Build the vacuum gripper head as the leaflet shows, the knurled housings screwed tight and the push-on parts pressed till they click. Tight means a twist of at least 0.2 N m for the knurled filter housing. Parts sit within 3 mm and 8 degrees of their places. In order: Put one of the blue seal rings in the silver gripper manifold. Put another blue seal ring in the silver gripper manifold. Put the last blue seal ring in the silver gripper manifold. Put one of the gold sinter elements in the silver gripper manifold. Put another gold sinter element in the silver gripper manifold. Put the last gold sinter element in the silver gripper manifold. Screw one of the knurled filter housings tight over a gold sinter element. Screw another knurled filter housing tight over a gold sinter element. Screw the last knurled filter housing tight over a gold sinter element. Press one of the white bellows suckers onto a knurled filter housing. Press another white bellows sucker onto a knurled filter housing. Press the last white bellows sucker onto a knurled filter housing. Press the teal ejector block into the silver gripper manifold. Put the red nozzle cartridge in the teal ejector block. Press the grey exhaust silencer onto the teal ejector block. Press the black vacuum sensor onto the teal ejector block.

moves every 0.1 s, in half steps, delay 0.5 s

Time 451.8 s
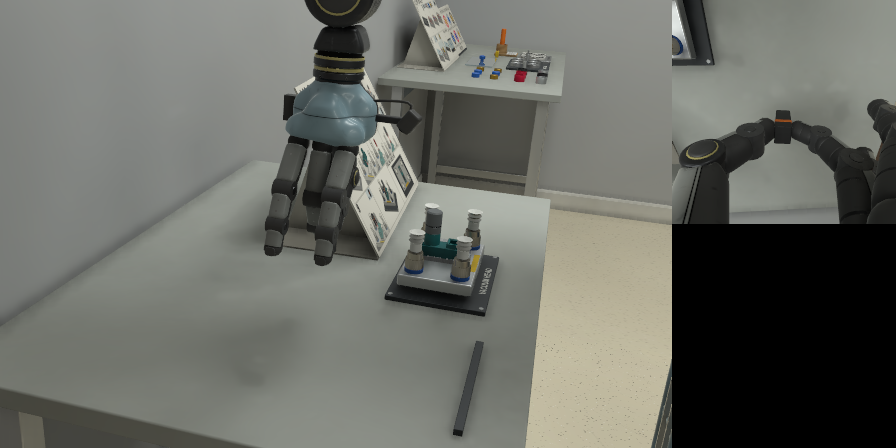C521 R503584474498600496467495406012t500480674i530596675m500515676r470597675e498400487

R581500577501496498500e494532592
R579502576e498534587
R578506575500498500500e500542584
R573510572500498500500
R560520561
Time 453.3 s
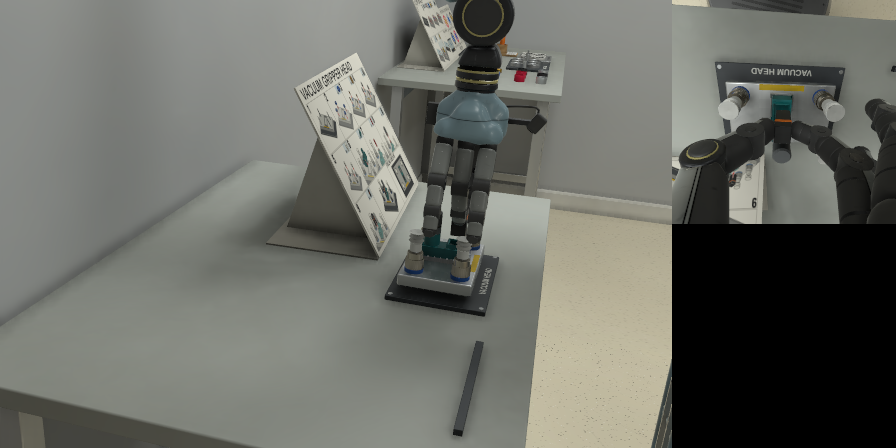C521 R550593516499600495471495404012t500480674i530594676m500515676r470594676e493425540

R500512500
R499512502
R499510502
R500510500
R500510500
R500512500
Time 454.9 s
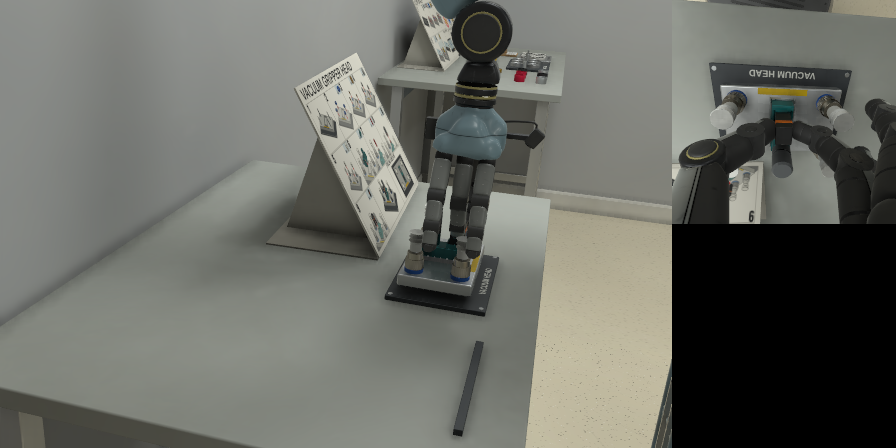C521 R550598516499600495472495404011t500481674i530594676m500516676r470594676e493431539

R499500502t500517493m500475488
Rt500505498m500492497
Rt500499500m500499500
Rm500499500
R500498500t500499500m500500499
R500496500t500499500
R500490500t500497500m500502500
R500480500t500491500i500511494m500509500r500511494
R500460500t500491501i500520489m500510501r500520489
R502444501r500520489
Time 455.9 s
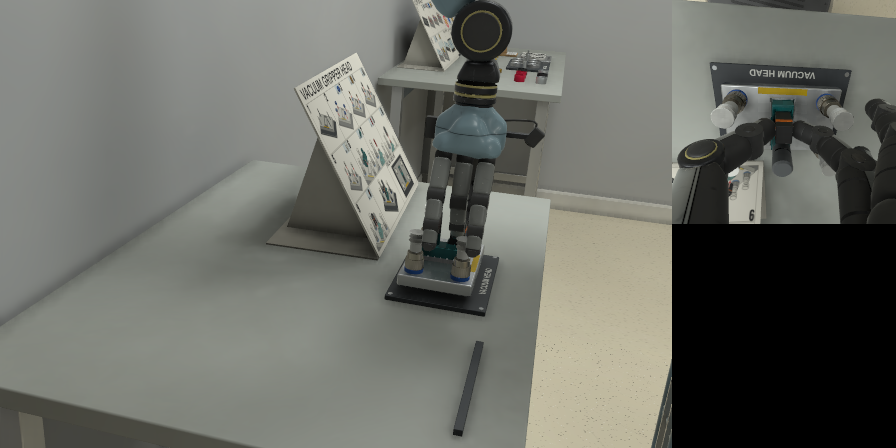C521 R550598516499600495472495404015t500479674i530594676m500518677r470594676e493431539

R499434502t500497501i500514491r500515490
R501434503i500512491r500511491
R500444500i500510492r500508493e513434502
R500460500r500506495
R500478500i500503497
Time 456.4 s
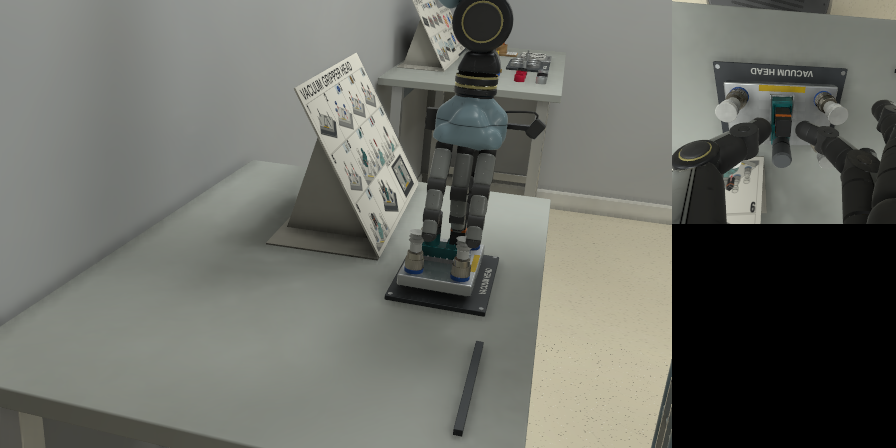C521 R550595516499600495472495404026t500474675i530600673m500523677r470600674e493426539

Rr500502499
Ri500501499
hold
hold
hold
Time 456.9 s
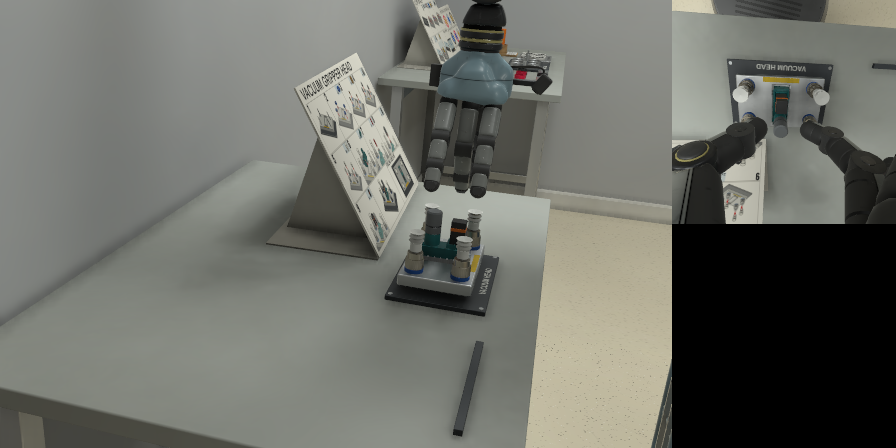C521 R549578517498600495472495404036t500469676i530623658m500528678r470623658e496409538

hold
hold
hold
hold
hold
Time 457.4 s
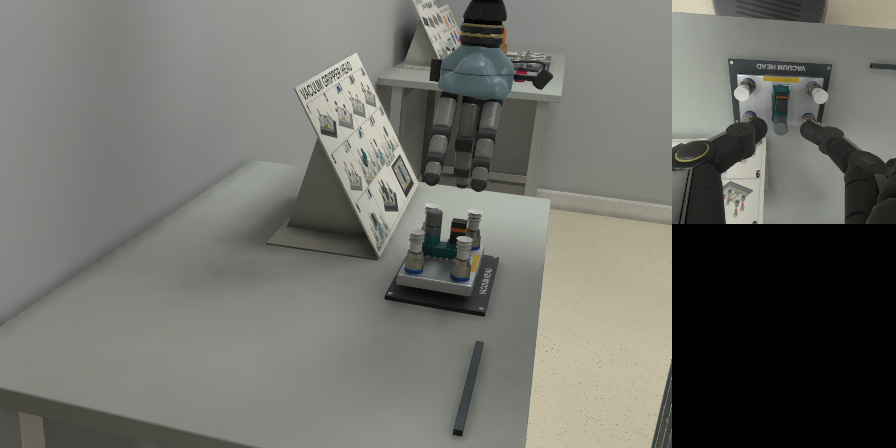C521 R550577517499600495472495404036t500469676i530625657m500528678r470625657e496408538

hold
hold
hold
hold
hold
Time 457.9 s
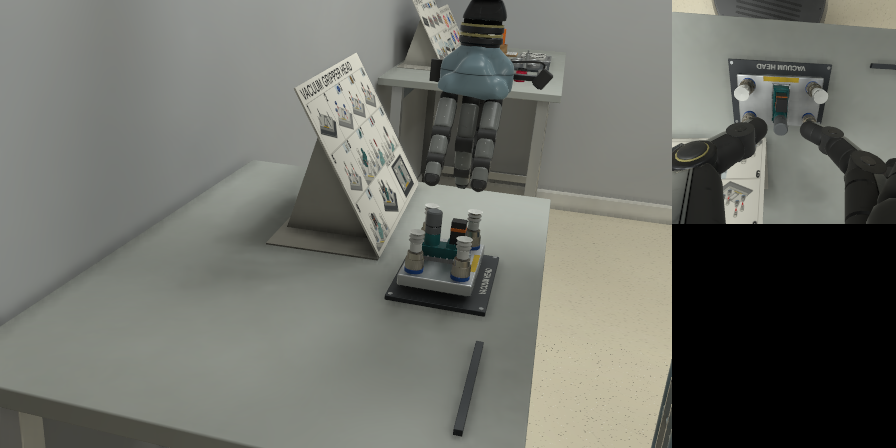C521 R550577517499600495472495404036t500469676i530625657m500528678r470625657e496408538

done
